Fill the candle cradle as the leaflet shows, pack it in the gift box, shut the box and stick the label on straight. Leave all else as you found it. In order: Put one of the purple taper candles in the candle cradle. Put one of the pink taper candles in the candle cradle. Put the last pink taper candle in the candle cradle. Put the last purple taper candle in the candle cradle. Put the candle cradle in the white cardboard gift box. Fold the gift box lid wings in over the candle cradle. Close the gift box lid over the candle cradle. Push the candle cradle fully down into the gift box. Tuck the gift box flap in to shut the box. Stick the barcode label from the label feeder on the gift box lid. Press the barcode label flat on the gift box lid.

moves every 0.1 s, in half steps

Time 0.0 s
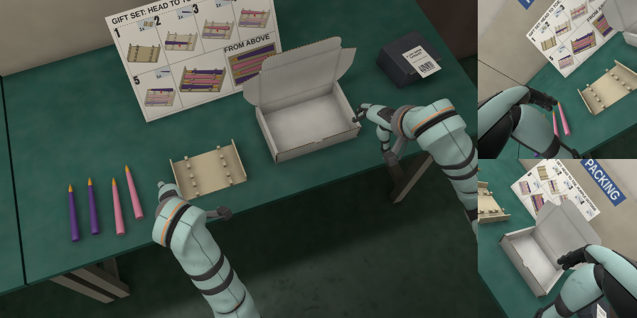C564 R559709362500600500451500587081t513490603i518589604m503589605e616718322 L460709325499600498550499413081t513510603i518411604m503410605e493721263

R500496497 L500498497
R503498492500488500500e508502496
R507502485500472500500e519506489
R510506477500458500500
R512508474500448500500
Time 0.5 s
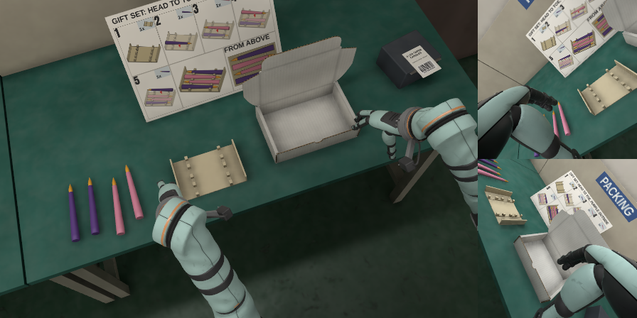C564 R561710359500600500431500572081t513490603i518589604m503589605e619719320 L460709325499600498550499413081t513510603i518411604m503410605e493721263

R511510473500446500500e502522481
R514510473500446500500e501520483
R514510473500444500500e504512488
R512508474500444500500e508502493
R512506474498444499500
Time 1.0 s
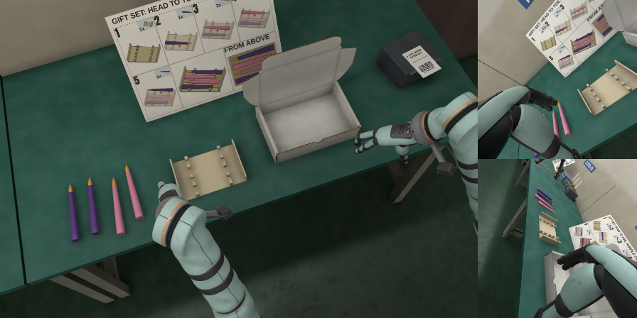C564 R565714353499600500404499527081t513490603i518589604m503589605e621723316 L460709325499600498550499413081t513510603i518411604m503410605e493722263

R512506471498444499500e527484501
R512506474500450500500e527486501
R511506479500458500500e522486501
R508504483498470499500e519486502
R504500488498480499500e515488504
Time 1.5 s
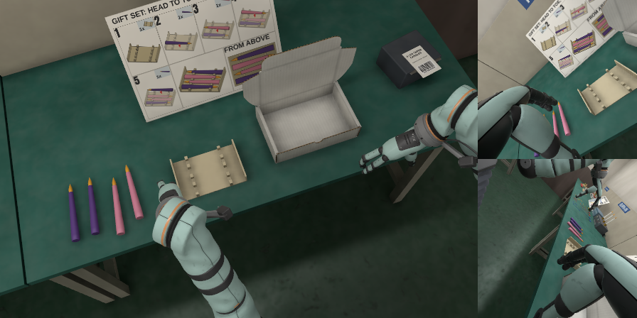C564 R568716347500600500401500488081t513490603i518589604m503589605e628720316 L460709325499600498550499413081t513510603i518411604m503410605e493721263

R502500491500488500500e509492502
hold
hold
hold
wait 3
R498494496
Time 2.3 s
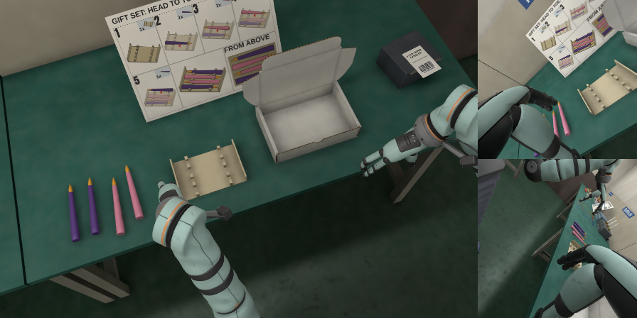C564 R568716347500600500401500484081t513490603i518589604m503589605e630719316 L460709325499600498550499413081t513510603i518411604m503410605e493721263

hold
hold
R501496496
hold
R500496497
Le481504498
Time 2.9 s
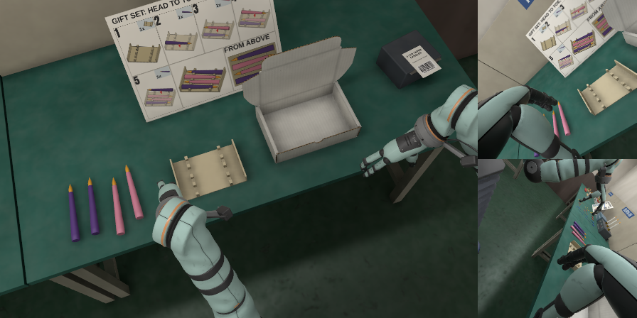C564 R568716347500600500401500484081t513490603i518589604m503589605e630718316 L460709325499600498550499413081t513510603i518411604m503410605e493721263

Le463508492
Le459506491
L498496496
hold
hold
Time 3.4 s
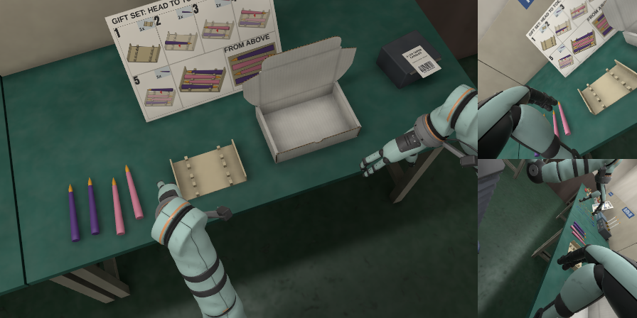C564 R568716347500600500401500484081t513490603i518589604m503589605e630718316 L460709325498600498550499413081t513510603i518411604m503410605e487723261

hold
hold
hold
B506503497
B516508493
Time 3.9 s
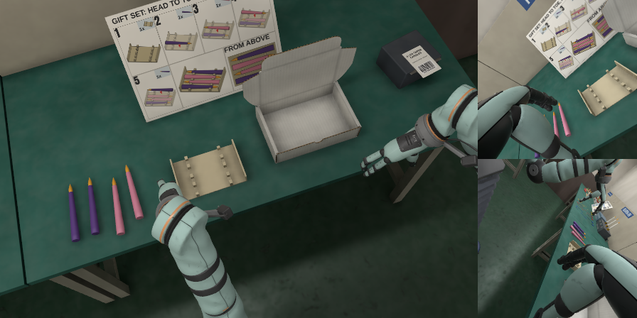C564 R568715347499600500401499485081t513490603i518589604m503589605e629718317 L460708326498600499549500413081t513510603i518411604m503410605e486723262

B526513488
B536517484
B545521481
B551524478
B555525475
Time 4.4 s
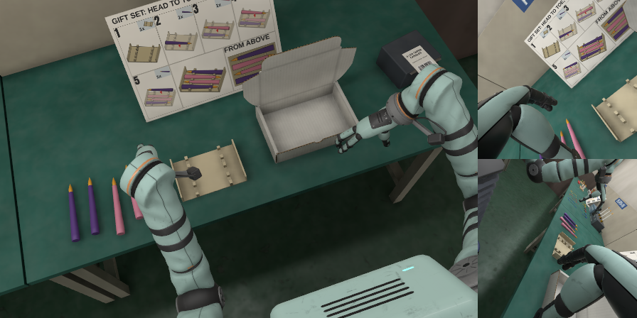C564 R555716362500600500400500492081t513490603i518589604m503589605e616718325 L445709348499600498543499410081t513510603i518411604m503410605e470723280

B557526474
B557526475
B554525476
B549523478
B542520481
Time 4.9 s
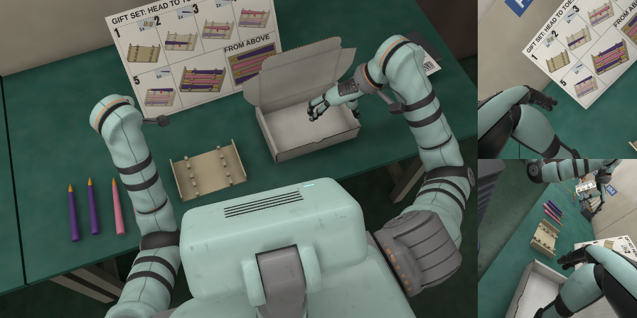C564 R541716381500600500400500501081t513490603i518589604m503589605e600718339 L431709378498600498534499406081t513510603i518411604m503410605e450723308

B533516485
B523511490
B513506495
hold
hold
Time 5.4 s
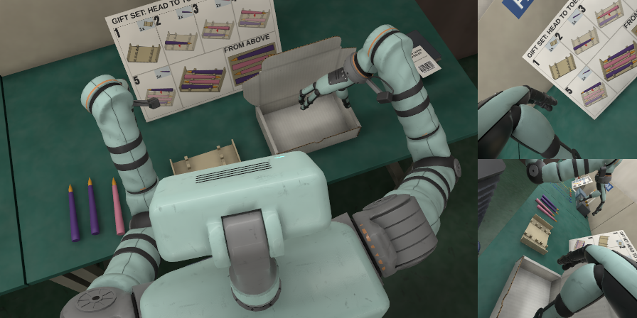C564 R538716386500600500400500504081t513490603i518589604m503589605e594718344 L428709386498600499532499405081t513510603i518411604m503410605e443723318

hold
hold
hold
hold
hold
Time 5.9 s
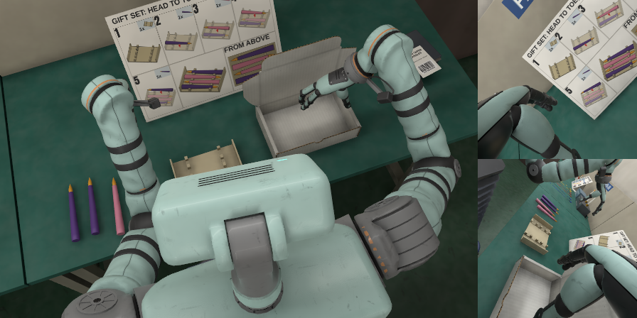C564 R538716387500600500400500504081t513490603i518589604m503589605e593718344 L428709386498600498532499405081t513510603i518411604m503410605e442723318

hold
L487514477500518500500t500498501i500502501m500503500e468518483
L469532461500538500500t500492501i500508501m500508500e435536463
L458542450500550500500t500489501i500511501m500512500e409542448
L454546445501558498500t500487500i500512500m500512500e390536436
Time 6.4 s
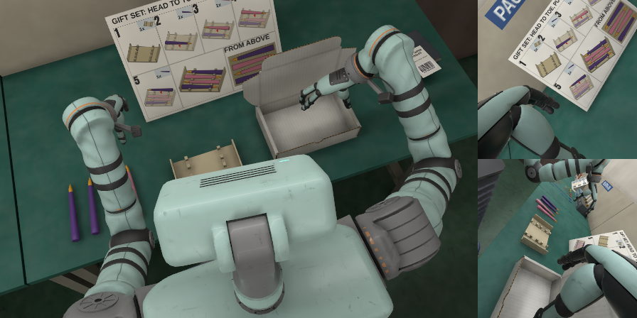C564 R538716386500600500400500504081t513490603i518589604m503589605e593718344 L422717377497600500503500400069t513502605i518420606m503420605e431729311

L454546445500560497500t500488500i500511500m500512500e382524427
L457542444498560499500t500488500i500511500m500512500e401512429
L460542444498560499500t500486500i500512500m500512500e436512438
L460542441500560497500t500488500i500511500m500512500e460512447
L458542440500560497500t500495500i500503500m500501500e465508450
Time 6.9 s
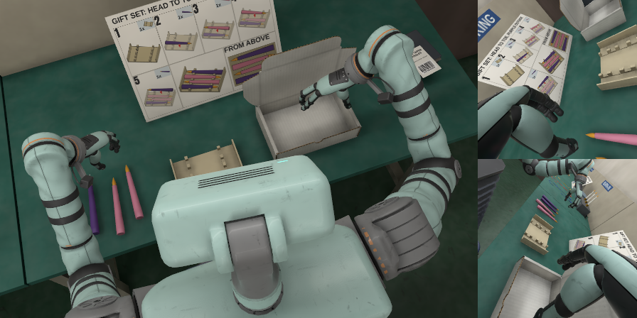C564 R538716386499600500400500504081t513490603i518589604m503589605e594718344 L411729362498600501448499414034t513484605i518437606m503437605e409734293

L455540440498560499500t501483496i500510498m500505498
L457538441500560500500t500498500i500503500m500503500e443488449
L458538440500560500500t500492498i500508498m500505499e442482448
L458540443498560499500t501483494i499514496m500509498e443476453
L459542448498556499500t500504501i500498501m500500501e446472461
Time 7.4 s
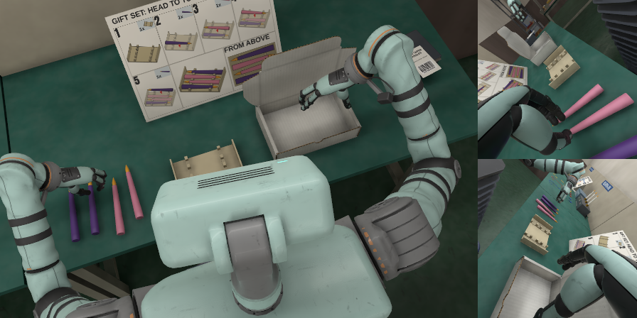C564 R538716386500600500400500504081t513490603i518589604m503589605e593718344 L399741346499600502410500456009t513468601i517450603m503444604e396731278

L468542460498542499500i500494502m500498501e465480470
L480538474500528500500e487492485
L491530485499514502500
L499518494499504502500
L501508498
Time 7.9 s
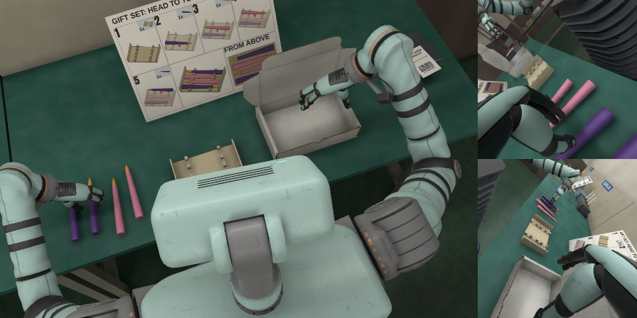C564 R538716386500600500400500504081t513490603i518589604m503589605e593718344 L395750341499600502404499473027t513480604i518441605m503440605e392730273

hold
hold
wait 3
L501494498
hold
hold
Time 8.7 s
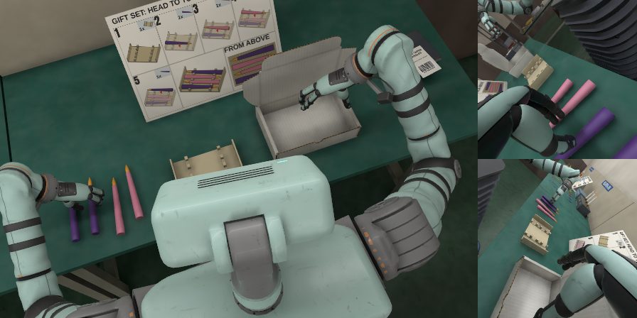C564 R538716386500600500400500504081t513490603i518589604m503589605e593718344 L395749341499600501404499473028t513481605i518441605m503440605e392730273

hold
L497512500501502498500
L494528501501504498500
L494532501
L496530502e509506502
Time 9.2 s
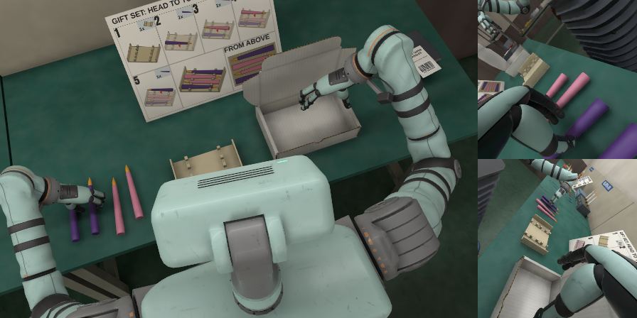C564 R538716386500600500400500504081t513490603i518589604m503589605e593718344 L394756342500600502403500475028t513481605i518441605m503440605e394731274

L500524500
L501518498
L501510498502502501500
L498506499
hold
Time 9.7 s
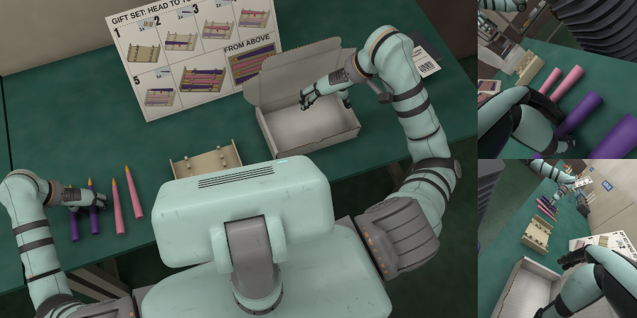C564 R538716386500600500400500504081t513490603i518589604m503589605e593718344 L394760342499600502403500475028t513481605i518441605m503440605e396733274

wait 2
Lt500495500i500506500m500505500
hold
Lt500495500i500506500m500505500
Lt500496500i500506500m500505500
Lt500496500i500506500m500505500
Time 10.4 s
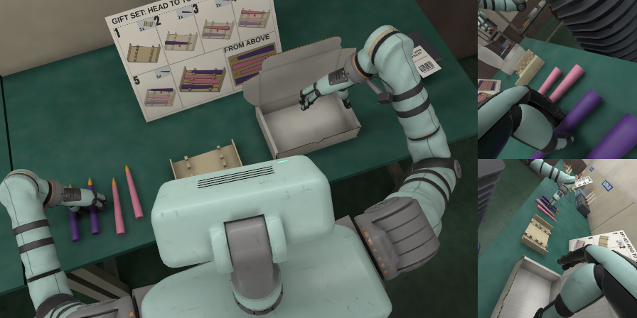C564 R538716386500600500400500504081t513490603i518589604m503589605e593718344 L394760342499600502403500475016t513476605i518447606m503446605e396733274

Lt500496500i500506500m500505500
Lt500501500i500501499m500505500
Lt500498499i500502499m500501500
Lt500492498i500506498m500501499
Lt501486496i500509497m500501498
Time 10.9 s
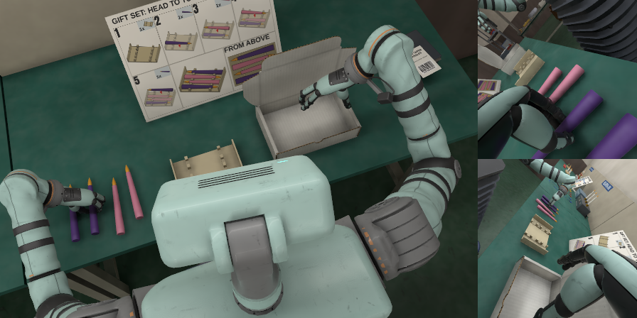C564 R538716386500600500400500504081t513490603i518589604m503589605e593718344 L394760342499600502403500475013t513476605i518450606m503450605e396733274

Lt501483495i499511496m500504498
hold
hold
Lt502485495
L500486497
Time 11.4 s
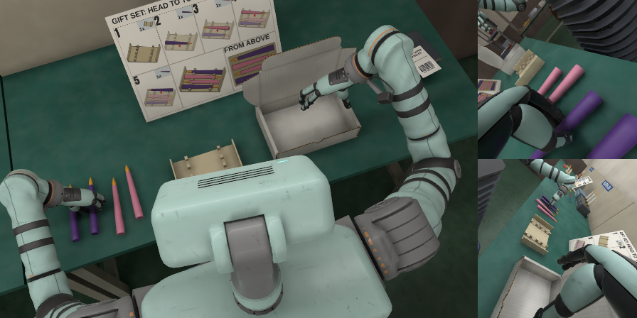C564 R538716386500600500400500504081t513490603i518589604m503589605e593718344 L394760342499600502403500475011t512474605i517451605m503450605e396733274

L498466499
L509454505500492500500
L531452512500480500500
L554460521500466500500e519516505
L572476530500454500500e545532510
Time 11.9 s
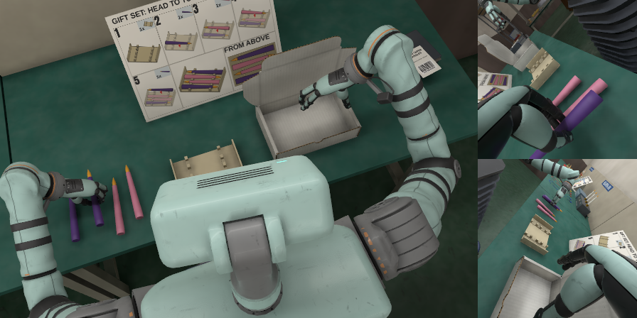C564 R538716386500600500400500504081t513490603i518589604m503589605e593718344 L400750345498600502408499461011t512474604i517451605m503450605e395732274

L582486535501448498500e560538511
L583490536501446498500e569536512
L583492536501446498500e572534515
L583490536501446498500e575530517
L585490537501446498500
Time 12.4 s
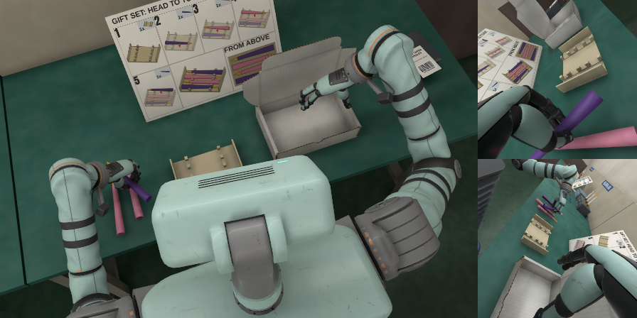C564 R538716386500600500400500504081t513490603i518589604m503589605e593718344 L423748356498600501439499421011t512474604i517451605m503450605e413741278

L584488539500446500500e547510521
L584490539500446500500e516498525
L585492540502446501500e506492535
L585494537502446501500e512488547
L583494536501446498500e521484554
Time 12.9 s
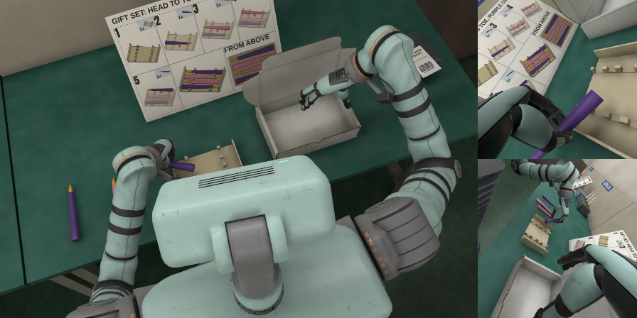C564 R538716386500600500400500504081t513490603i518589604m503589605e593718344 L447746369498600499487499401011t512474604i517451605m503450605e420741287

L582494538501446498500e531478564
L581494539500446500500e544472571
L568502532502454501500e541474562
L547512521502468501500e524480541
L524516511501482498500e505486524
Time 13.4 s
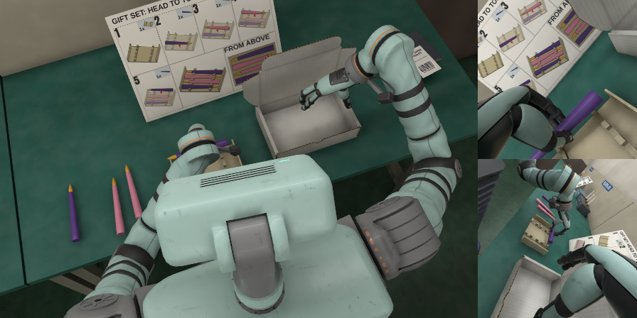C564 R539716386500600500400500504081t513490603i518589604m503589605e593718344 L466747379498600499532499405011t512474604i517451605m503450605e430735303

L509514502e489490511
L500510497e485494506
Le493496502
hold
hold
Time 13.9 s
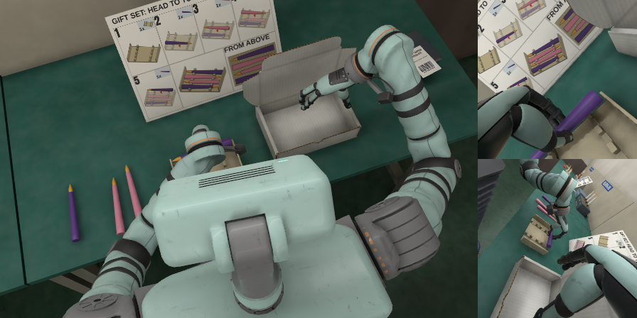C564 R538716386500600500400500504081t513490603i518589604m503589605e593718344 L467750380499600499534500406011t512474604i517451605m503450605e428734304

L500498497
hold
hold
L498498496
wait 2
L497496498
hold
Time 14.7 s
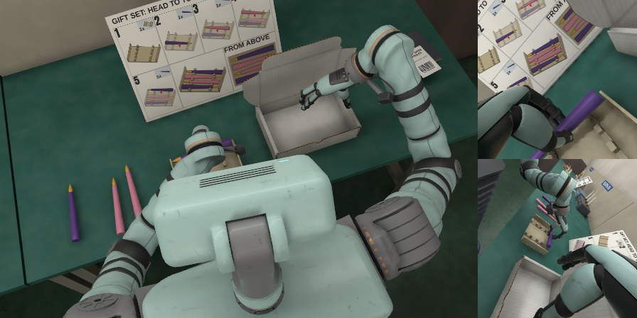C564 R538716386500600500400500504081t513490603i518589604m503589605e593718344 L467750379499600499534499406011t512474604i517451605m503450605e428734304

L500498497
L502504497e494496505
L504510495e485492506
L501518496e480490507
L500524497e482492504
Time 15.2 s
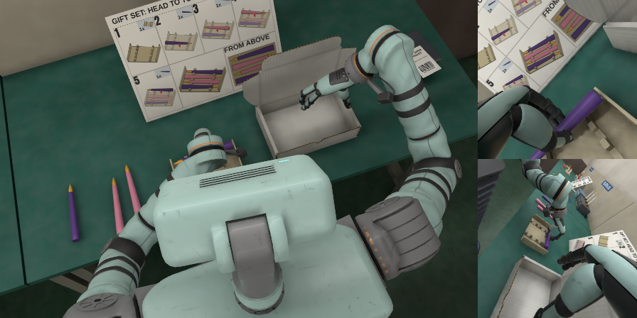C564 R538716386500600500400500504081t513490603i518589604m503589605e593718344 L468754379498600499534500406011t512474604i517451605m503450605e425733305

L498522499e490498503
L498516499
L500510497
L501504496
hold
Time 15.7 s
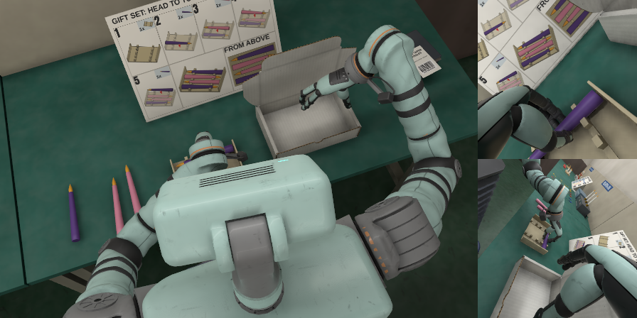C564 R538716386500600500400500504081t513490603i518589604m503589605e594718344 L468758379499600499534499406011t512474604i517450605m503450605e424733304

L500498497
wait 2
Lt502489497i500508498
Lt501496499i500503499m500501499
Lt500501500i500499500m500499500
Lt500501500m500499500
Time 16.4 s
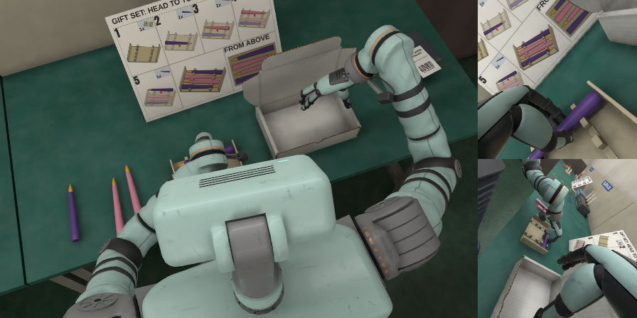C564 R538716386500600500400500504081t513490603i518589604m503589605e594718344 L468758379499600499534499406013t513475605i517450606m503449605e424733304

Lt500502500i500498500m500498500
Lt500502500i500498500m500497500
Lt500503500i500496500m500496500
Li500496500
Lt500501500
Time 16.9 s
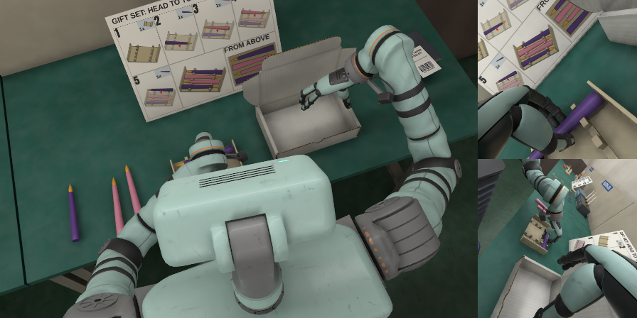C564 R538716386500600500400500504081t513490603i518589604m503589605e594718344 L468758379499600499534499406020t512478605i517445606m503445605e424733304

hold
L500496497t500499500
L500484497
L498470499500502500500
L494454495500506500500e487486513
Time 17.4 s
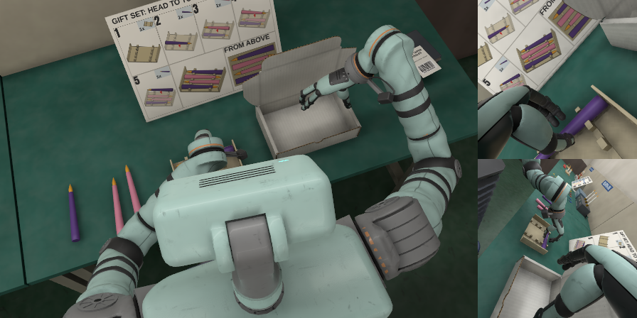C564 R538716386500600500400500504081t513490603i518589604m503589605e594718344 L468754379499600499533499405021t512478605i517444606m503444605e424733305

L484444488500514500500e471484511
L464460478500530500500e438484492
L446482469500546500500
L438492465500554500500
L440496466500554500500
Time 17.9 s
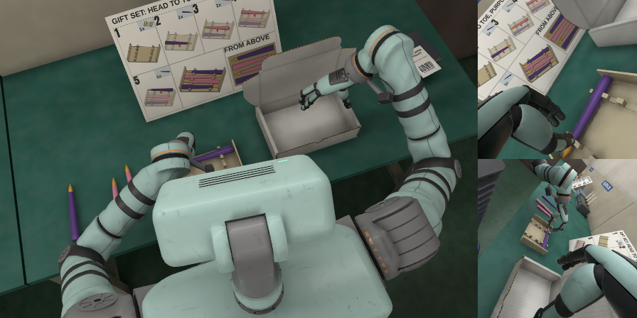C564 R538716386500600500400500504081t513490603i518589604m503589605e593718344 L456747372498600500496500400021t512477605i517444606m503444605e405728300

L443496466498554499500
L444494465497556500500
L444494465500554500500
L444496465498554499500
L443496466498554499500
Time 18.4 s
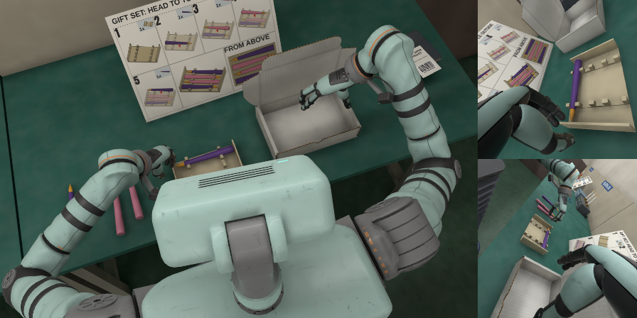C564 R538716386500600500400500504081t513490603i518589604m503589605e593718344 L441746362497600501447499415021t512477605i517444606m503444605e385717287

L442496468498554499500
L440494469498554499500e466466469
L440494469500554500500e475472476
L440496469500554500500e479474481
L443500469498552499500
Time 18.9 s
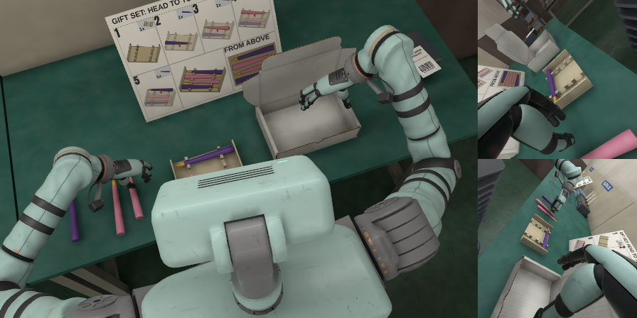C564 R538716386500600500400500504081t513490603i518589604m503589605e593718344 L425745353498600502412499452021t512477605i517444606m503444605e375708278

L457508474498542499500
L472516481500528500500
L487518487500514500500
L498516493
L501508498499502502500
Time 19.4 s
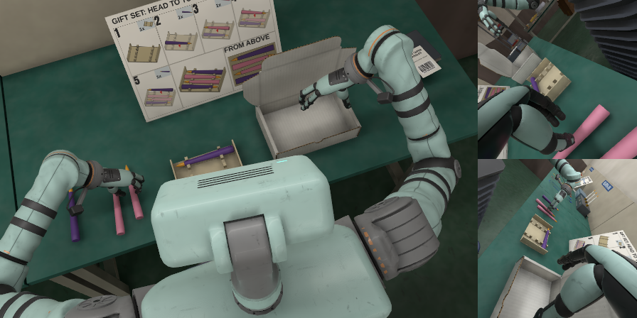C564 R538716386500600500400500504081t513490603i518589604m503589605e593718344 L420750349499600502405500469021t512477605i517444606m503444605e375708276

hold
hold
hold
hold
L499514502500496500500t500502500i500498500m500498500
L498528506498494499500t500504500i500497500m500496500
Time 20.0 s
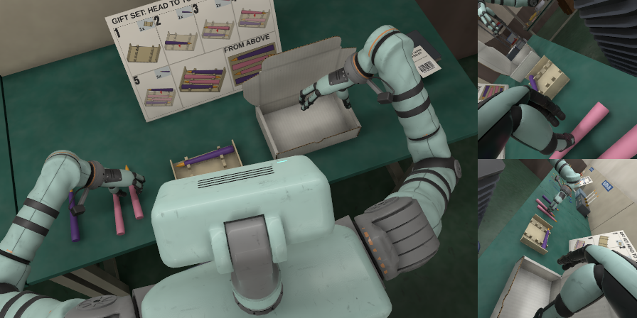C564 R538716386500600500400500504081t513490603i518589604m503589605e593718344 L420752350499600502405499468022t512478605i517443606m503443605e375708277

L499532504498494499500
L499530502
L498524499502498501500
L500518497
L500512497
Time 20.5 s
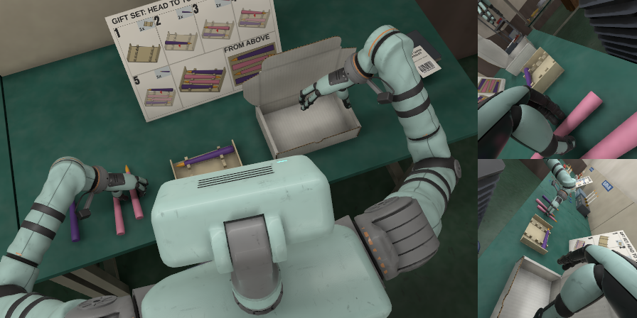C564 R538716386500600500400500504081t513490603i518589604m503589605e593718344 L419760351499600501406499466028t512481605i517441606m503440605e378713276

L498506499
L500502500
hold
hold
Lt501495500i500504500m500503500
Lt501493500i500506500m500505500
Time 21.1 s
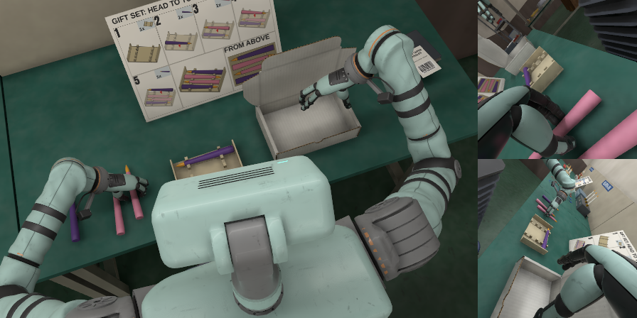C564 R538716386500600500400500504081t513490603i518589604m503589605e593718344 L419760351499600501406500466027t512481605i517442606m503441605e378713276

Li500507500
Lt500495500i500508499m500505500
L498496496t500495500i500508499m500505500
L500480497t500495500i500508499m500505500
L502458497t500500499i500501500m500505500
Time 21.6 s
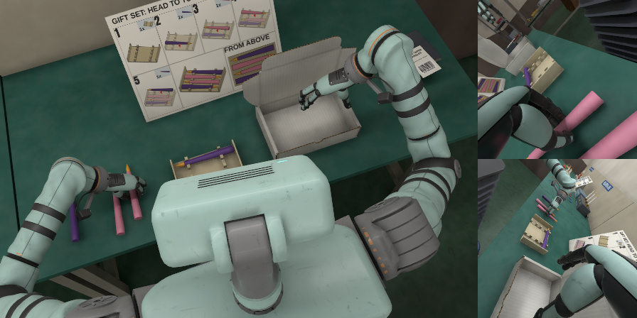C564 R538716386500600500400500504081t513490603i518589604m503589605e593718344 L419759351499600501406499466013t513475605i518449606m503448605e377712276

L504444495t500496499i500503499m500501500
L507440498500506500500t501490497i500505498m501501499
L522452507500524503500t501485496i500509497m501502498
L537470514502542507500t501483495i499510497m501504498
L548484519504550508500i499510496
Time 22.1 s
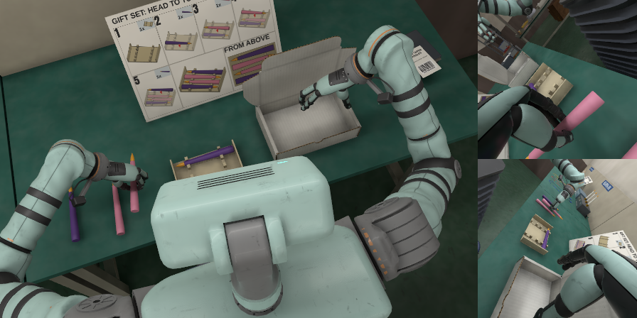C564 R538715386500600500400500504081t513490603i518589604m503589605e593718344 L424747352496600503402497482012t513473605i518450606m504449605e376706284

L554496519504552508500t502485495
L553498516505554509500
L551498512505554509500
L552496515505554509500
L551494519505554509500
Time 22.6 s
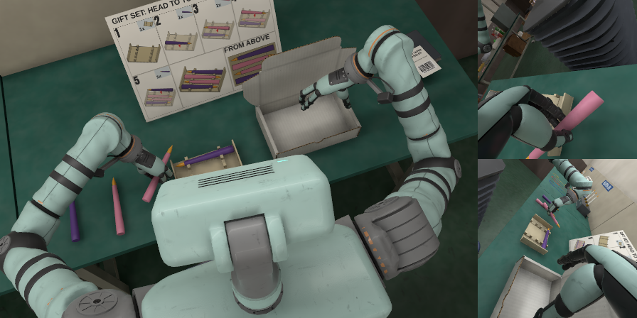C564 R538716386500600500400500504081t513490603i518589604m503589605e594718344 L438747358491599511406488533011t513473605i518450605m504448605e385705303

L553492520504554508500e556496565
L554494519504554508500
L552496517505552509500
L549498518505552509500
L548498519505554509500
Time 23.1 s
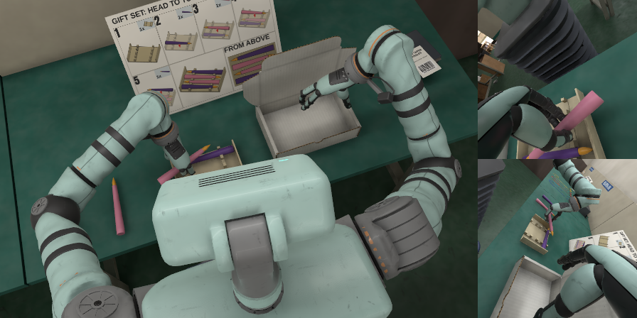C564 R538716386500600500400500504081t513490603i518589604m503589605e594718344 L451746365491598519436479574011t513473605i518450605m504448605e401702319

L548496519505552509500
L539504515505542506500
L528512509505528504500
L516514502503514502500
L504512498
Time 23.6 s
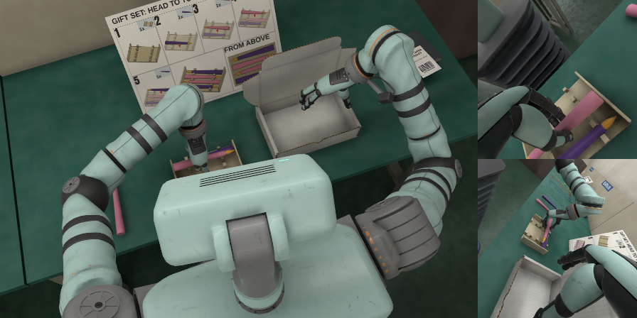C564 R538716386500600500400500504081t513490603i518589604m503589605e594718344 L461749369493596525466474590011t513473605i518450605m504448605e413701327

L500506497
hold
hold
L499504494500498500500
L499510494500494500500
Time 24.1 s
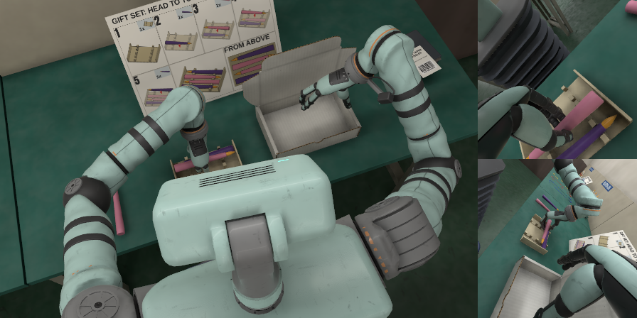C564 R538716386500600500400500504081t513490603i518589604m503589605e594718344 L461751369492596525466474590011t513473605i518450605m504449605e414702327

L499514494500494500500t503486496m500505498
L499516494500496500500
L500516497
L500518497501498498500
L501516496
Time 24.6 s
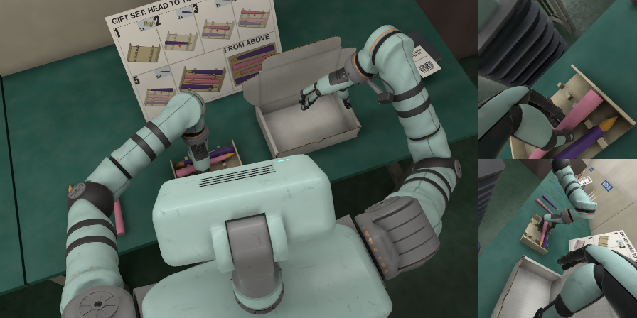C564 R538716386500600500400500504081t513490603i518589604m503589605e594718344 L461756368492596525462474589011t514473605i518450605m504449605e415706325

L500512497
L498508496
L498504496
hold
hold
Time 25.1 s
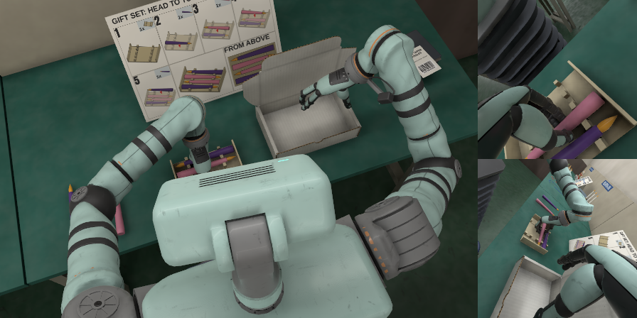C564 R538716386500600500400500504081t513490603i518589604m503589605e594718344 L461758368492596525462474589011t513474605i518450605m504449605e415708324

hold
Lt501492498i500505499m500502499
Lt501500500i500501500m500501500
Lt500501500i500499500m500499500
Lt500502500i500498500m500498500
Lt500502500i500498500m500497500
Lt500502500i500497500m500497500
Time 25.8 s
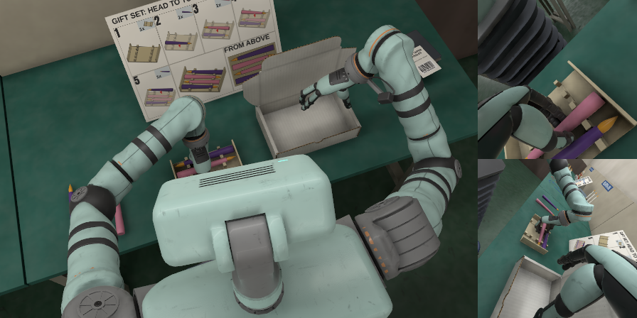C564 R538716386500600500400500504081t513490603i518589604m503589605e594718344 L461758368492596525462474589016t513476605i518448606m504447605e415708324

Lt500503500i500497500m500497500
Lt500503500
Lt500503500m500499500
Lt500503500i500498500
Lt500503500
